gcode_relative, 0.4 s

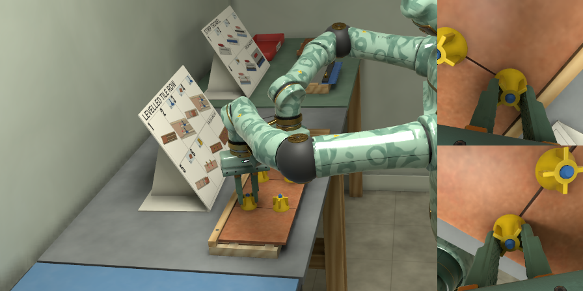R 500 -73 59, 0 0 -100, 74 -67 0, 24. L 579 82 59, 0 0 -100, 93 36 0, 24. Base. Camera 198 1488 799, 28 -88 -38, -96 -26 -10

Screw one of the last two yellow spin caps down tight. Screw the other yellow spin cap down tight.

T1 G91 G1 X0.1 Y0.4 Z-0.4 A0.1 B-0.1 C-45.0 S15.1
T2 G91 G1 X0.3 Y0.0 Z-0.4 A-0.1 B0.1 C-45.1 S15.0
